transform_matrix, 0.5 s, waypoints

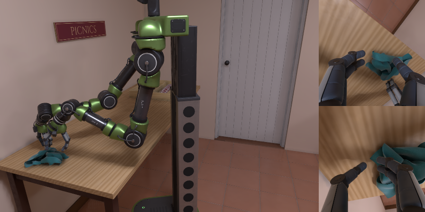R 701 -62 52, 1 -1 -100, -77 64 -1, 22, tips 0 -21 146, 12 19 146, -12 19 147. L 566 122 122, 11 0 -99, 99 0 11, 64, tips 0 58 146, 12 -23 147, -12 -23 147. Base. Camera 165 1263 726, -10 -93 -34, -99 12 -3
right matrix: -0.635 -0.772 0.006 0.701 -0.772 0.635 -0.007 -0.062 0.002 -0.009 -1.000 0.052; gripper: 0.022; thumb: 0.000 -0.021 0.146; index: 0.012 0.019 0.146; middle: -0.012 0.019 0.147
left matrix: 0.000 0.994 0.107 0.566 1.000 0.000 0.002 0.122 0.002 0.107 -0.994 0.122; gripper: 0.064; thumb: 0.000 0.058 0.146; index: 0.012 -0.023 0.147; middle: -0.012 -0.023 0.147
base: 0.000 0.000 0.000

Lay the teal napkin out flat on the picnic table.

right matrix: -0.617 -0.787 0.005 0.691 -0.787 0.617 -0.007 -0.056 0.002 -0.009 -1.000 0.032; thumb: 0.000 -0.020 0.145; middle: -0.012 0.019 0.146
left matrix: 0.000 0.994 0.108 0.565 1.000 0.000 0.003 0.122 0.003 0.108 -0.994 0.123; index: 0.012 -0.024 0.147; middle: -0.012 -0.024 0.147
